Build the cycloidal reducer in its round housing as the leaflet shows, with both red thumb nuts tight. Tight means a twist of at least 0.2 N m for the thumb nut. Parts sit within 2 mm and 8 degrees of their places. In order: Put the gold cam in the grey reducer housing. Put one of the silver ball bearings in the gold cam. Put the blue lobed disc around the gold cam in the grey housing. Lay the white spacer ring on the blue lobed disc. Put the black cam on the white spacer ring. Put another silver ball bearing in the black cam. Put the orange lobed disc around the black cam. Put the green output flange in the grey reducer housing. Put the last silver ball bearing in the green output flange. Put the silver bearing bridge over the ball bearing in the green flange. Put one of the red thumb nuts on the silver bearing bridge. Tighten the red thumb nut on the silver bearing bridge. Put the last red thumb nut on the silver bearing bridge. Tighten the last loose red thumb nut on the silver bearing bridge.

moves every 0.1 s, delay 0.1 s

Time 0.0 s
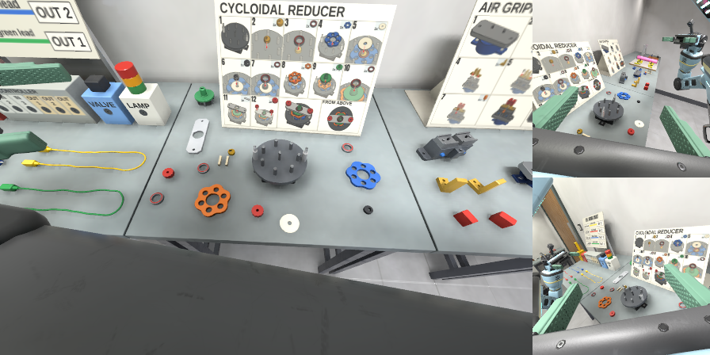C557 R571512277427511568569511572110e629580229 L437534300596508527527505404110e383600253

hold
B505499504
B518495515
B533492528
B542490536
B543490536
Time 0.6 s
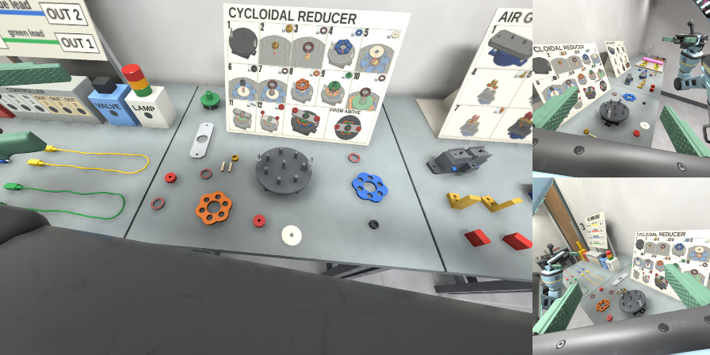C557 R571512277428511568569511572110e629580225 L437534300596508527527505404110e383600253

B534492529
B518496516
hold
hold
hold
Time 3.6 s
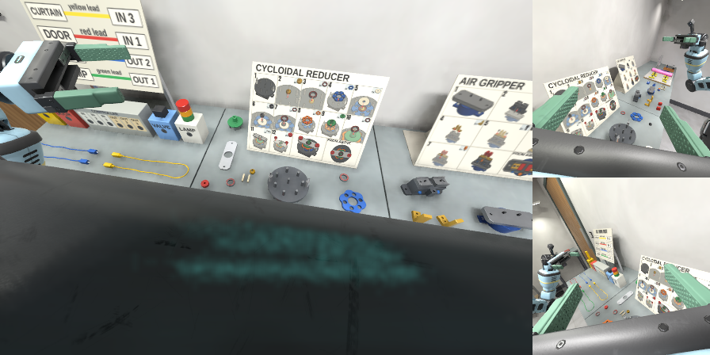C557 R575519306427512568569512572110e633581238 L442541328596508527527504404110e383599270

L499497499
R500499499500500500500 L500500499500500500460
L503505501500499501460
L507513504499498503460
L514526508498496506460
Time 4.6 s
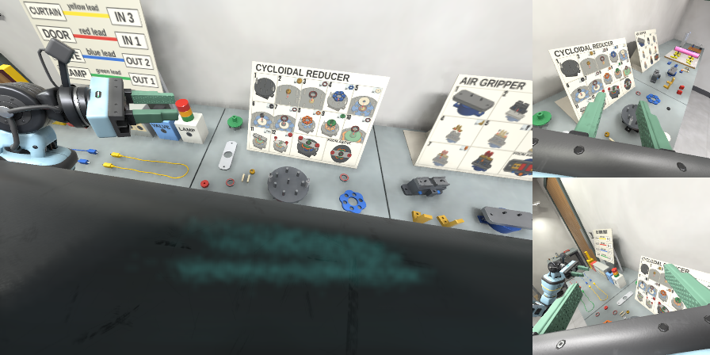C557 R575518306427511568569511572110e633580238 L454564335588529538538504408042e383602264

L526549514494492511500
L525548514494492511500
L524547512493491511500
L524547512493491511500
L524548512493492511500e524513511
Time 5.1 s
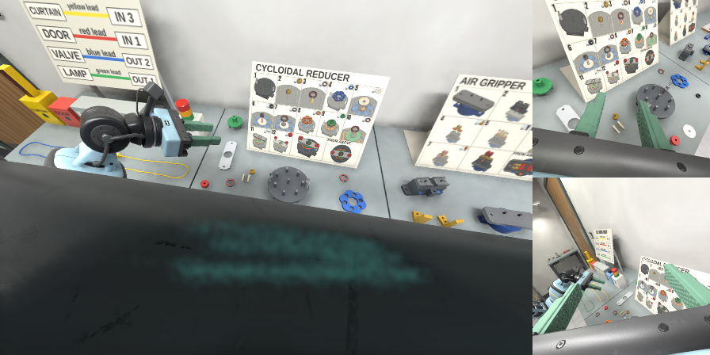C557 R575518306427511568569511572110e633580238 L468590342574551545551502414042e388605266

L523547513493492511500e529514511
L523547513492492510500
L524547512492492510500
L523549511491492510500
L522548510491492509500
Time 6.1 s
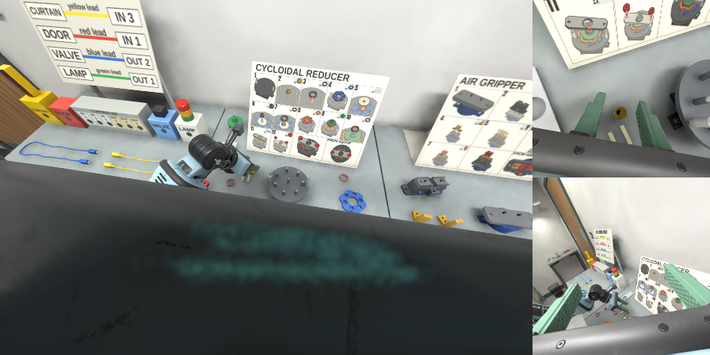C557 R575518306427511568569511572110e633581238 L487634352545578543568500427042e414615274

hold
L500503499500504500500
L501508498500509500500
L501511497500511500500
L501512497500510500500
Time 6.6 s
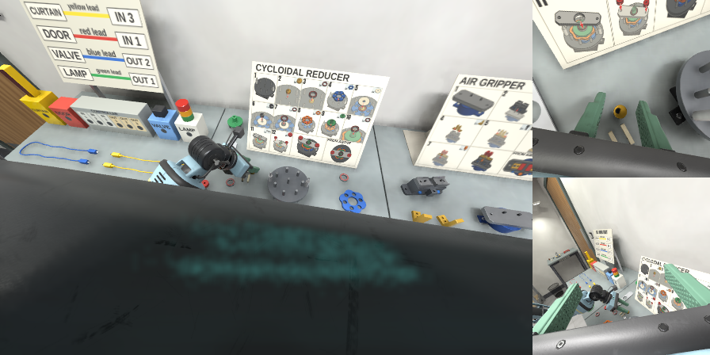C557 R575518306427511568569511572110e633581239 L488637351548578539562501422042e412615275

L501512498500507500500
L501510499e502502498
hold
L500501500
L500499501500500500500
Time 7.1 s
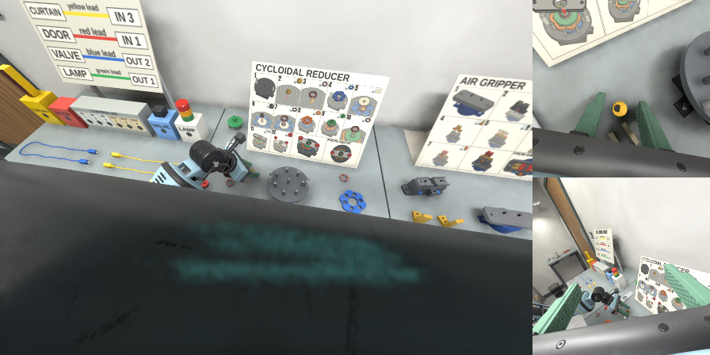C557 R575518306427511568569511572110e633580238 L488641350551579535555500417042e411615274

L500500500500500500460
L500500500500500500460
L500500500500500500460
L500500500500500500472
hold
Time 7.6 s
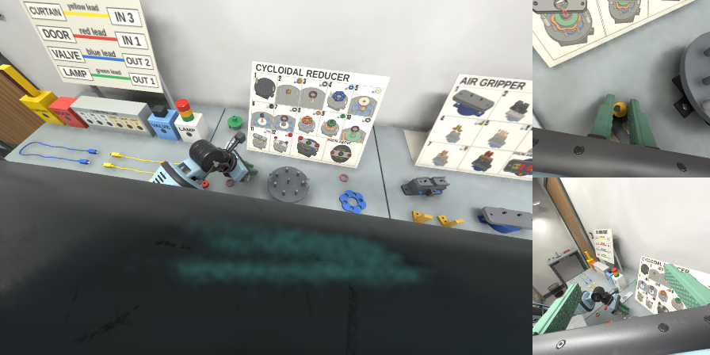C557 R575518306427511568569511572110e633580238 L488641351551579535555500417019e411614274

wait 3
L500493500
L500484500
L501472500500499500500
L503466500499497500500
L508466497500493500500
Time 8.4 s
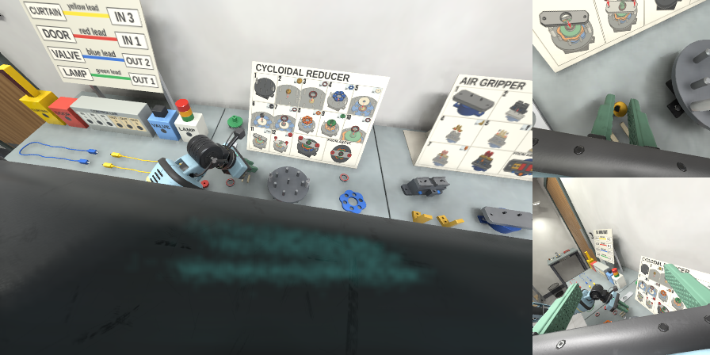C557 R575518306427511568569511572110e633580238 L488637350551579535556500417019e411614276

L514471493500489500500
L518475489500485500500
L520477488500483500500
L521478488500482500500e528502508
L523479488500482500500e518492522
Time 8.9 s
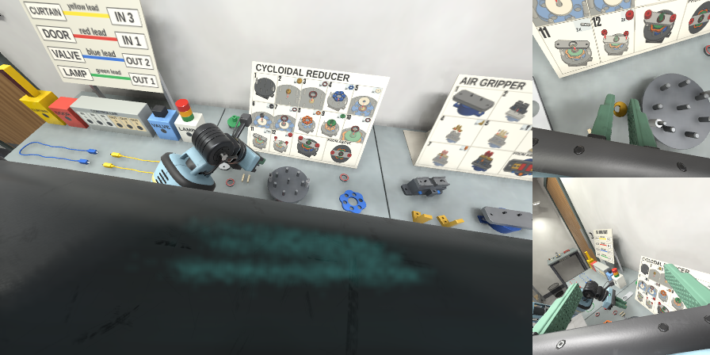C557 R575518306427511568569511572110e633580238 L496619346543578545573500431019e420615279

L524483487500482500500e501476541
L523489486499482500500e496463553
L522494486499482500500e505459551
L523499485499483500500e519464542
L524502485499483500500e528471531
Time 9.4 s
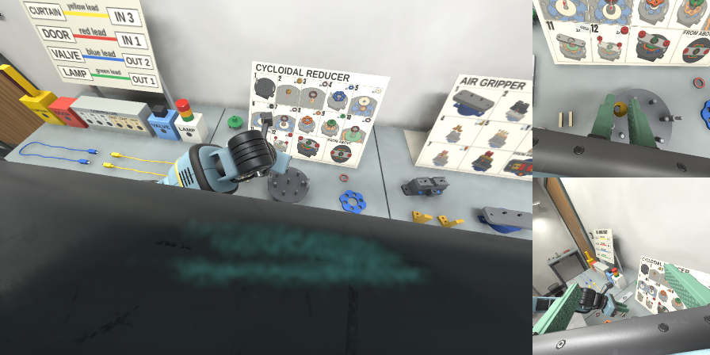C557 R575518305427511568569511572110e634580238 L508612339525578557591500459019e425602299

L522506486499484500500e532479521
L516511490500488500500e524487512
L509517493500493500500e512493506
L504518497e503494505
L501516500499499500500e498492506
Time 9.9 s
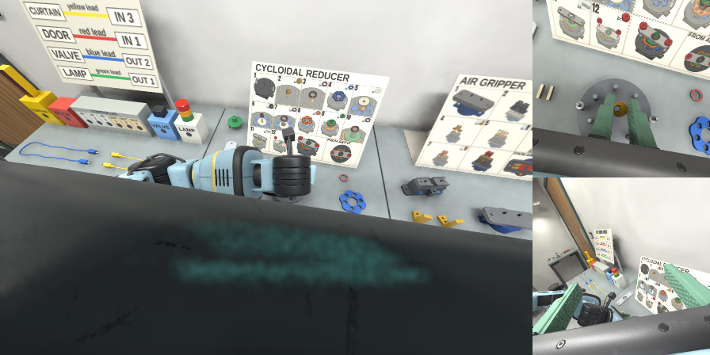C557 R575518305427511568569511572110e633580238 L518616333510578561599501483019e437592310

L499512501e497492505
L500505500e498493504
L500502500e499496503
hold
hold
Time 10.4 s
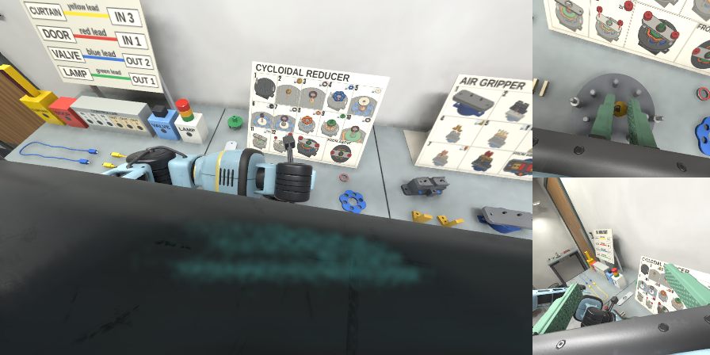C557 R575518306427511568569511572110e633580238 L518621333510579561599500484019e437588312

hold
L501501500500501500500
L502502500e499494504
L501503500500501500500e499491506
L501503500e499492505
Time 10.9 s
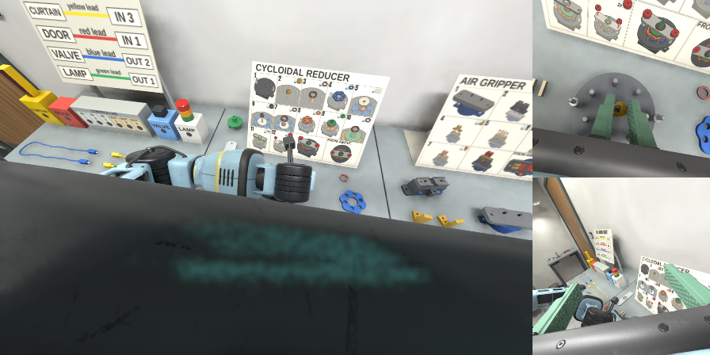C557 R575518305427511568569511572110e633580238 L518622333510579561599500483019e437588313

L500504500500498500500e502495503
L500502501500495500500e505495503
L499501501e504494504
L499501500e500492505
L500501499500505500500e494487507
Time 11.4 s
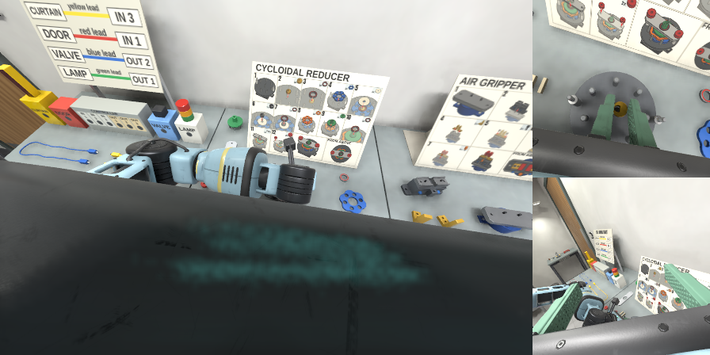C557 R575518306427511568569511572110e633580239 L518623333508579561599500487019e438584315

L501501499500510500500e491482509
L501501500500508500500e493484508
L501502501e499490506
R500500500 L501504501500498500500e504494503
L500507501500495500500e506497502
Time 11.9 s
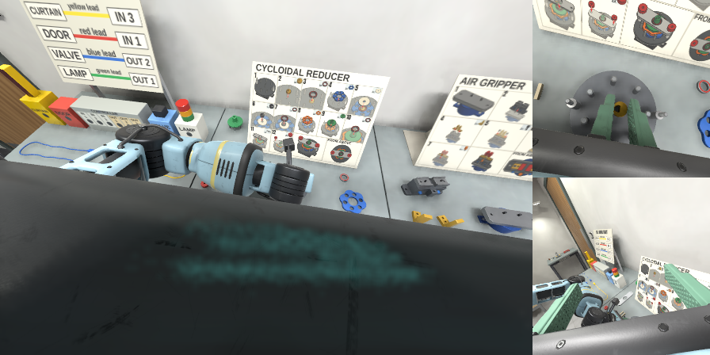C557 R575518306427511568569511572110e633580238 L519624333514579560597500477019e436577319

L500510501e505497501
L501513501e503498501
L501511501e503497501
L500509501e502497501
L500506501e501498501
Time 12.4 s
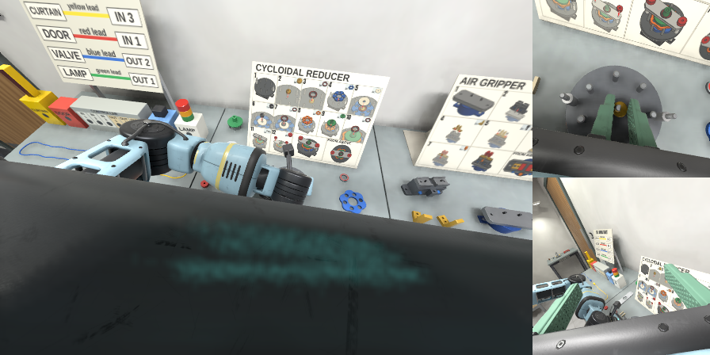C557 R575518305427511568569511572110e634580239 L519629333511579560598501482019e438575320

hold
hold
L500502501500499500514
L500502501500499500510
L500502501500500500500
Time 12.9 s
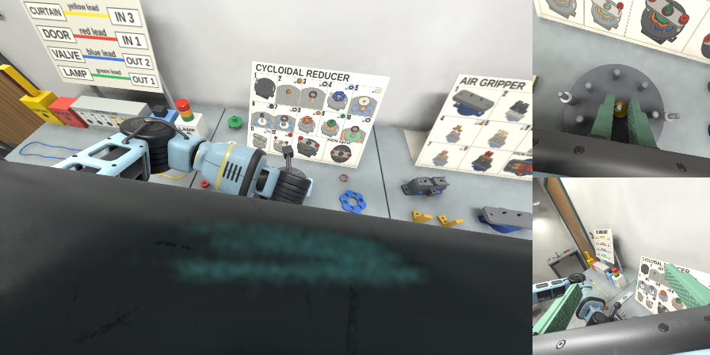C557 R575518305427511568569511572110e633580239 L518630333511579561598500482019e438575320

hold
L500500500
hold
hold
L500493500
L500484500
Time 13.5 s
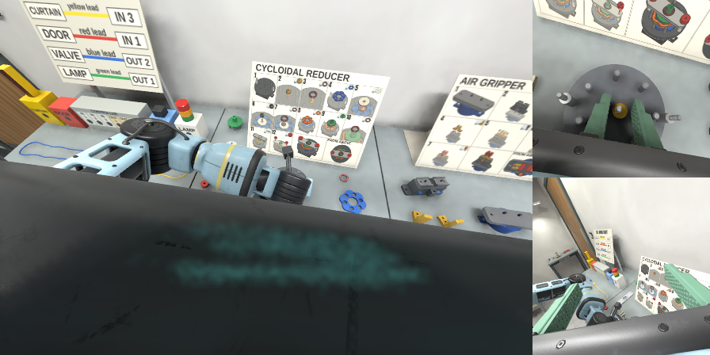C557 R575518305427511568569511572110e633580238 L518630333511579561598500482029e438575320

L500473500
L499465500500501500523
L493467501500503500500
L485474503500506500500
L475484505500510500500e462482503
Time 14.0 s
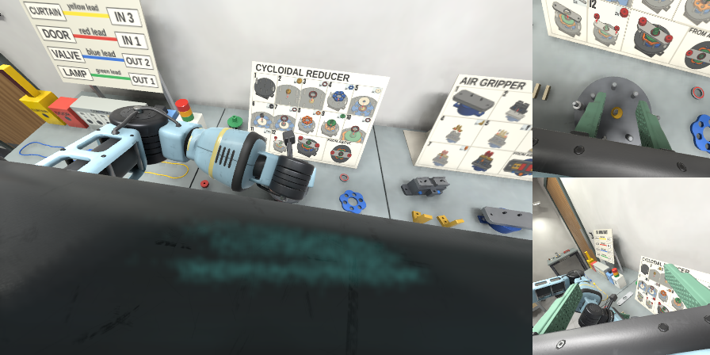C557 R575518305427511568569511572110e633580238 L517616333512579560598500480049e436568322

L467493506500514500500e449483499
L462499506499516500500e440486492
L461503506499517500500e438488486
L461506505500518500500e440488480
L462512503500518500500e444490476
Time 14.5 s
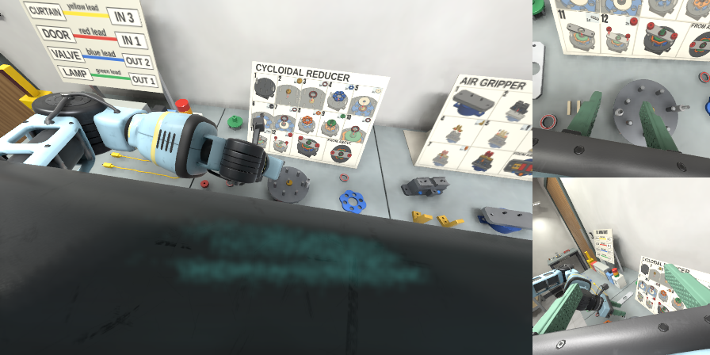C557 R575518305427511568569511572110e633580238 L500612336527579555590500456052e409560320

L464515504500517500500
L465518505499517500500
L465521505499517501500
L466523505500517501500
L468525504500516500500
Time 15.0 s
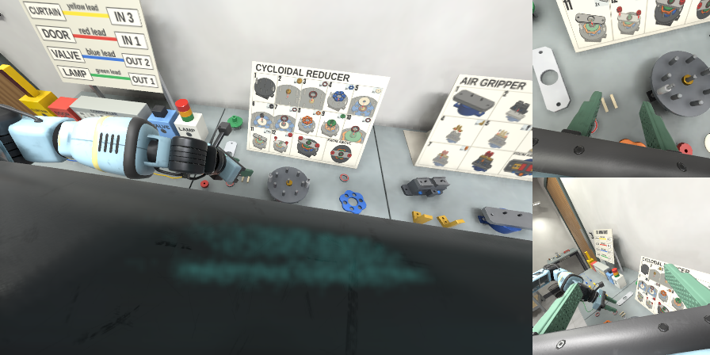C557 R575518305427511568569511572110e633580238 L480621338543580543571500429052e383556305

L472525502500514500500e484492485
L483524501500509500500
L494520501
L500513500
hold
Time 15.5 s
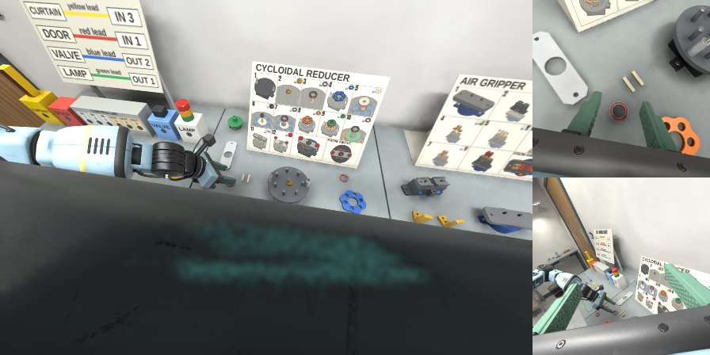C557 R575518305427511568569511572110e634580238 L469634339550580534555500417052e376554299

L500500500
hold
L500502500
L500508499
L501514498
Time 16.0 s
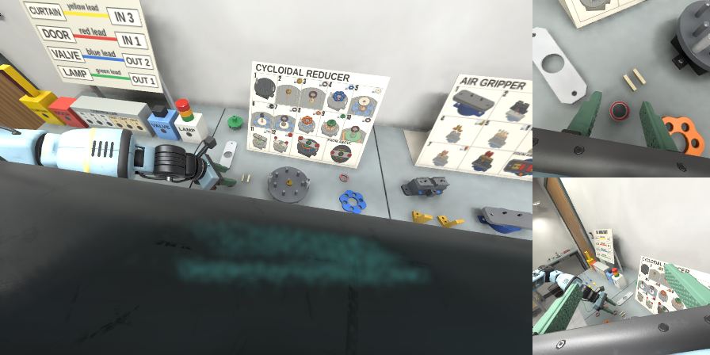C557 R575518305427511568569511572110e633580238 L469635339550580534555501417052e376555299

L501516498
L501514499
L500508500
L500503500
hold
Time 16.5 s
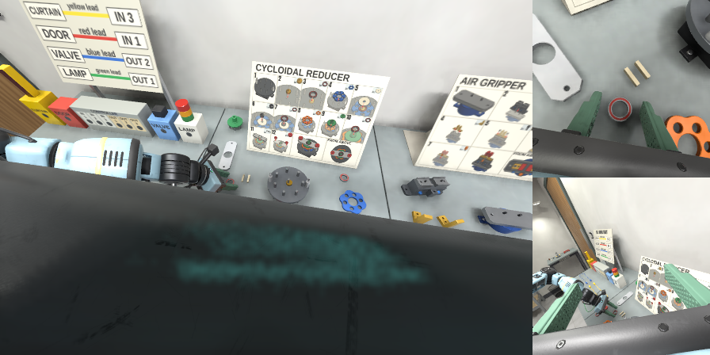C557 R575518305427511568569511572110e633580238 L469642339550580534555501417052e378560299

L500500499500500500460
L500500499500500500460
L500500500500500500460
L500500500499500500464
hold
L500500500500500500500
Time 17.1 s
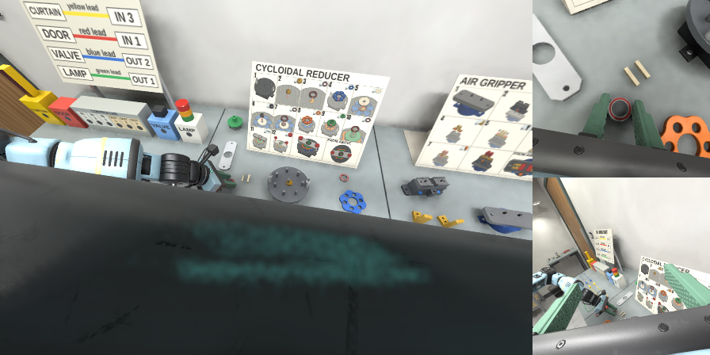C557 R575518305427511568569511572110e633580238 L469642339550580533555500417031e378560299

hold
hold
L500492500
L501483501e498488501
L502472501e497482501
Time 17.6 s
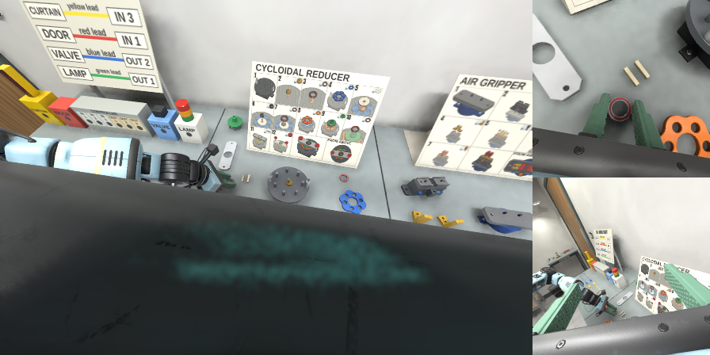C557 R575518305427511568569511572110e633580238 L469642338550580533555500417031e378559299

L506465501e497481501
L516464499e503485506
L527466496e511489514
L536468495e519492520
L540471495e525494524
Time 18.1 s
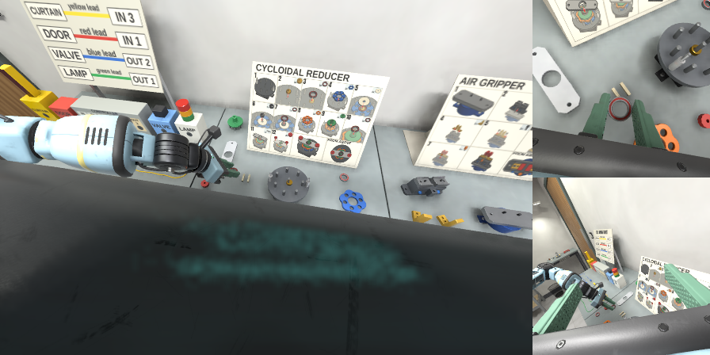C557 R575518306427511568569511572110e633580239 L476623338550580534555500417031e379551302

L543475495e531495525
L544483493e536499526
L547488494e541502526
L549496493e546506525
L550500492e548509521
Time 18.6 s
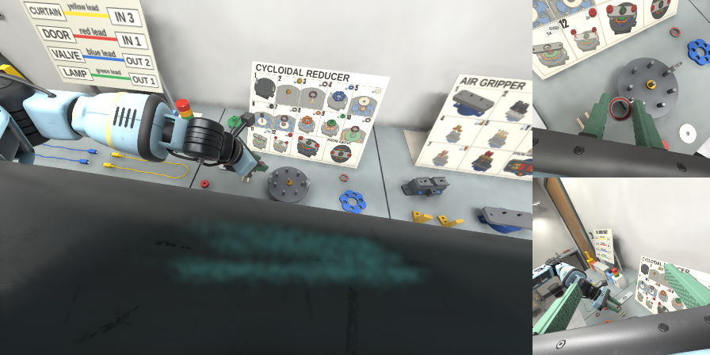C557 R575518305427511568569511572110e633580238 L499612335550580533555500417031e396549316

L546505492e546511515
L533512494e534513509
L519518496e521515503
L508520499e509515500
L502516500e503511498
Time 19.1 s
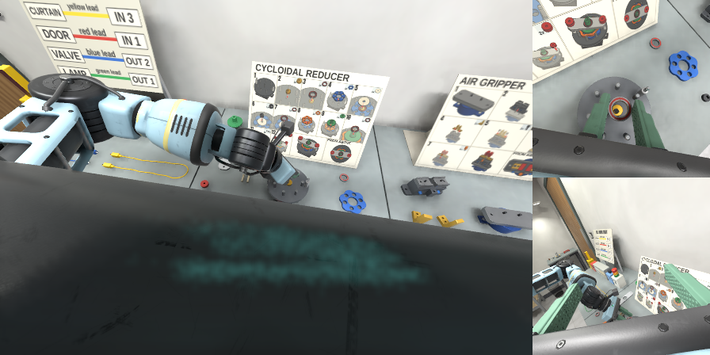C557 R575518305427511568569511572110e633580238 L518615332550580533555500417031e416555323

L499512500e500507499
L499506500
hold
hold
hold
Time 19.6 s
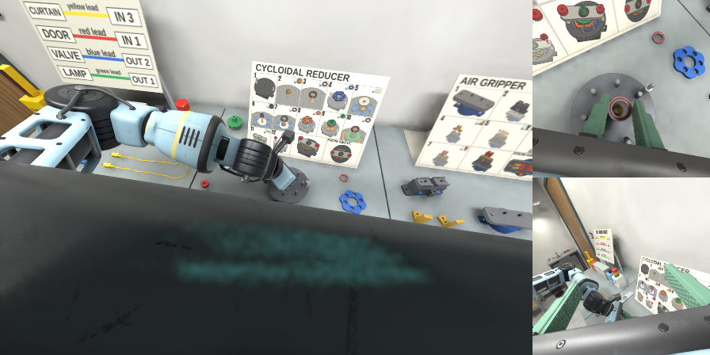C557 R575518305427511568569511572110e633580238 L520622332550580533555500417031e417559322

hold
L500501500
L500502500
L500504500
L499507500
L499509500
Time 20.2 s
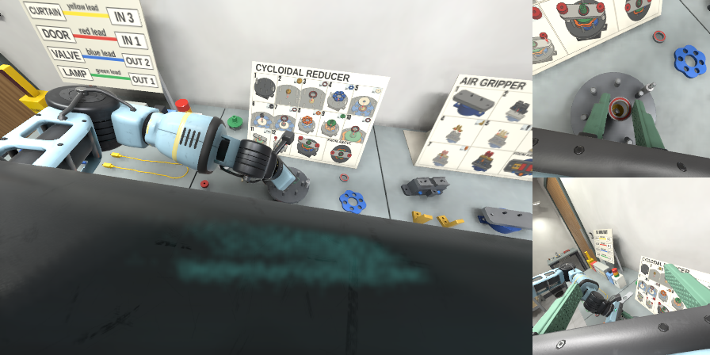C557 R575518305427511568569511572110e633580238 L520623332550580533555500417031e417559322

L499510500
L500509500
L501508500
L501506501
hold
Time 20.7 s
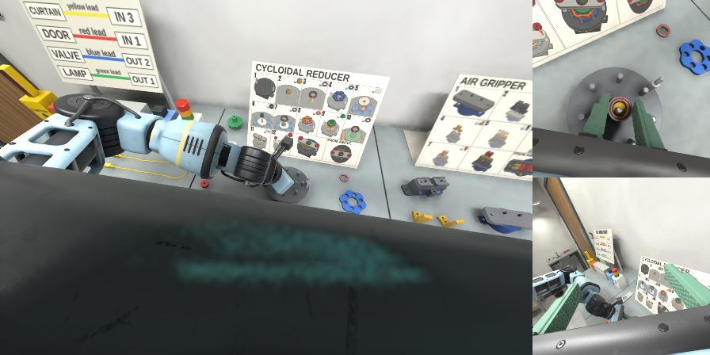C557 R575518305427511568569511572110e633580238 L519628332550580533555500417031e418563321

L500501500
L499501499
L500501499
L501501499
L501501499
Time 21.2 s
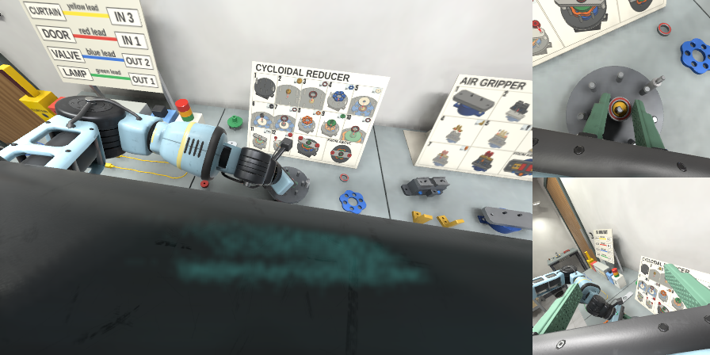C557 R575518305427511568569511572110e633580238 L519629332550580533555500417031e418564321

L501502500
L500503500
L500505500
hold
hold
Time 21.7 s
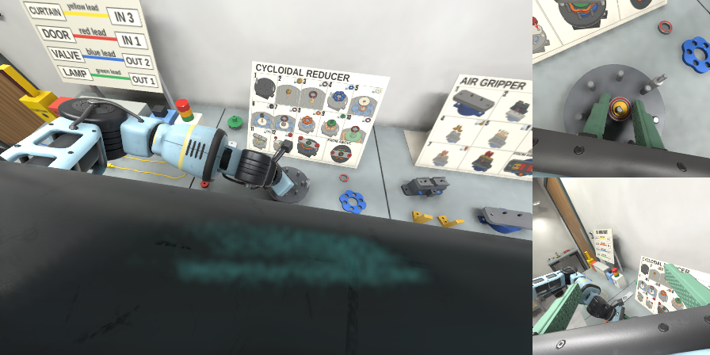C557 R575518305427511568569511572110e633580238 L520630332550580533555500417031e418565321

hold
L499501500500500500514
L499501500500500500510
L500500500
hold
hold
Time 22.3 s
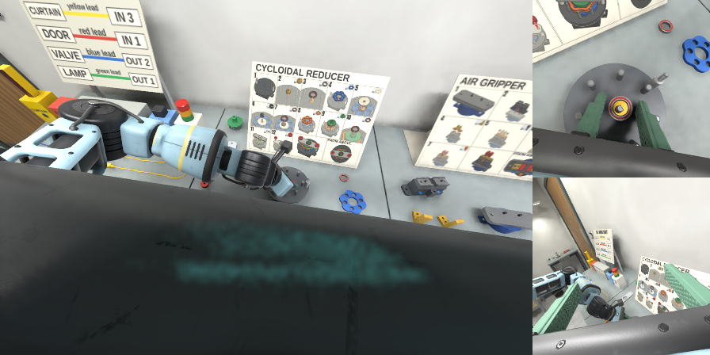C557 R575518305427511568569511572110e633580238 L519630332550580533555500417041e418565321

hold
R500509501498500498494 L500492501
R499520503496500495500 L500483501e499486503
R498535505493500491500 L497472502e496479504
R498549507490501488500 L492467503500499500500e491477503
R497556508488501487500 L481473507500497500500e481481499
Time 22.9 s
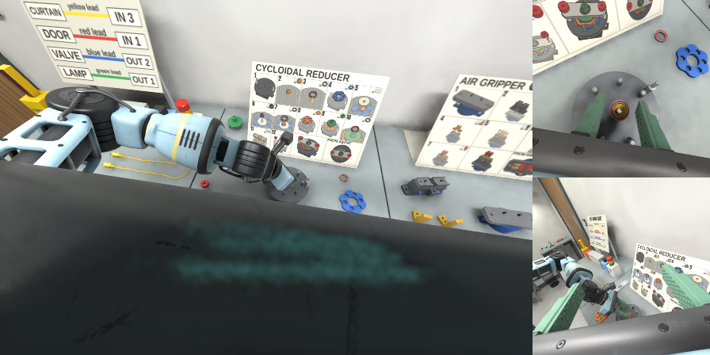C557 R575529307429523567570510571104e633581236 L519622332550580534555500417041e417560322

R496556507487501486500 L468481511500494500500e470485493
R496555506487501486500 L457489515500493500500e461488487
R497555506487501486500 L451493517500493500500e457490483
R497555507487501486500 L449496518499492500500e457492480
R498554507487501486500 L449496518500492500500e459492477
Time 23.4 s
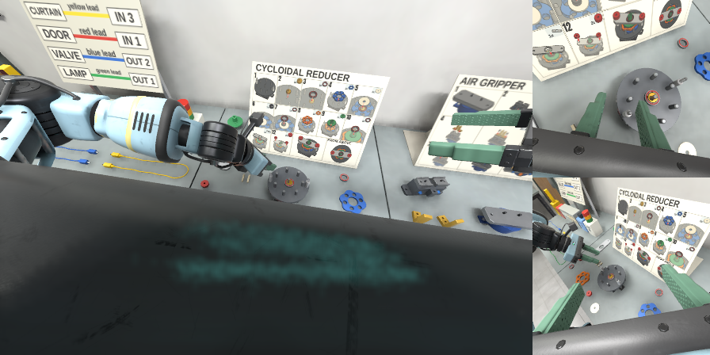C557 R573556311439552560573508568104e634581230 L501614338547580539563500423041e400552317

R498554506488501486500 L450495517500492500500e461490475
R498555506488501486500 L450495517500492501500e464491473
R498555506487501487500 L452494517500492500500e468491473
R499553507487501487500 L455493517500493500500
R499555506487501487500 L466496513500494500500
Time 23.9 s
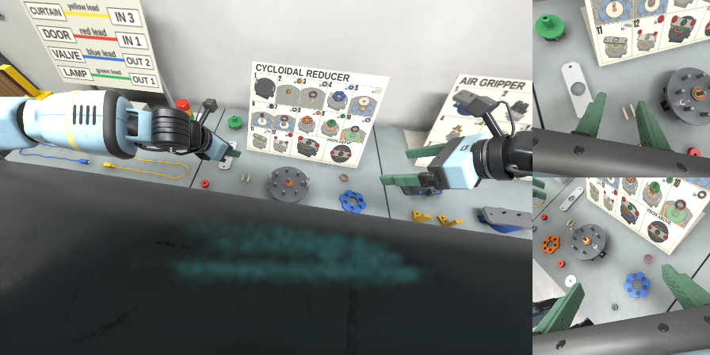C557 R572586314456578545576505565104e634580234 L474611348540579545574500433041e380547304

R499554506487501487500 L478496508500496500500
R500554505486501487500 L490498504
R500553505486501487500
R499552504487501487500
R498550503488501487500
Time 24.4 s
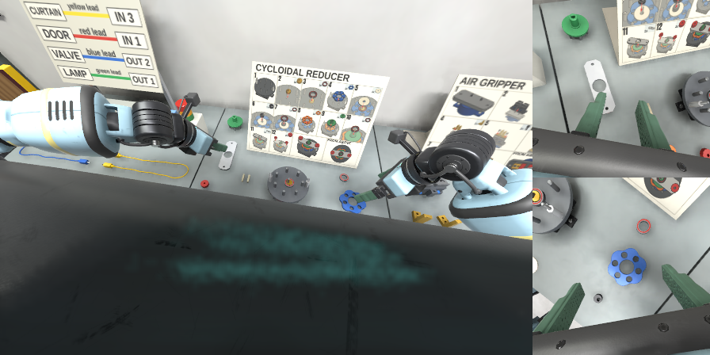C557 R571618318480596521578502563104e627588246 L463609352538580547578500438041e373546297

R499543502491500490500
R500535501494500494500
R500520500
R500507500
R500500500
